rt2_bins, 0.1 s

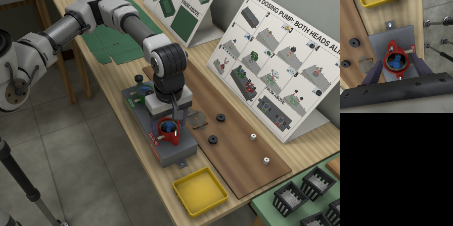R 593 -161 81, 0 0 -100, -100 -1 0, 72. Base. Camera 350 -630 706, 32 60 -73, 89 -46 0

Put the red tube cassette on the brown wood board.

0 128 128 128 128 128 128 131 128 128 128
